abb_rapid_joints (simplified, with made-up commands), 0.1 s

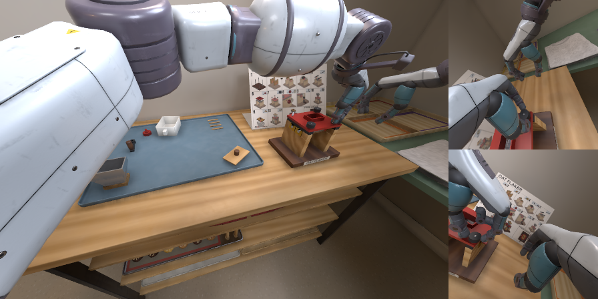R joints 138 89 -87 100 90 -62 7, 704 -590 166, 11 5 -99, 99 11 11, 45, tips 22 25 153, 29 90 155, 6 91 154. L joints 143 -10 -93 71 90 -57 31, 691 -450 167, 0 0 -100, -56 83 0, 12, tips 21 -36 152, 24 -80 154, 9 -56 86. Torso joints 279. Camera 264 -9 400, 78 -8 -62, -11 -99 0
T_ROB_R: MoveAbsJ [138.1,88.7,-86.7,100.5,90.5,-61.6,6.7], v10, fine, tool0;
T_ROB_R: g_MoveTo 45.5;
T_ROB_R: Set_thumb [21.7,24.8,152.8];
T_ROB_R: Set_index [29.5,90.4,154.6];
T_ROB_R: Set_middle [6.0,90.9,154.2];
T_ROB_L: MoveAbsJ [143.4,-10.5,-93.1,71.4,89.9,-56.5,30.7], v10, fine, tool0;
T_ROB_L: g_MoveTo 11.6;
T_ROB_L: Set_thumb [20.9,-35.7,152.0];
T_ROB_L: Set_index [24.2,-79.9,154.3];
T_ROB_L: Set_middle [8.8,-55.7,86.5];
Set_torso [279.2];

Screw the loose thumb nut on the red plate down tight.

T_ROB_R: g_MoveTo 45.4;
T_ROB_R: Set_thumb [21.9,24.0,152.9];
T_ROB_L: g_MoveTo 0.0;
T_ROB_L: Set_thumb [22.0,-46.7,150.0];
T_ROB_L: Set_index [24.2,-67.9,152.3];
T_ROB_L: Set_middle [8.8,-55.7,86.6];
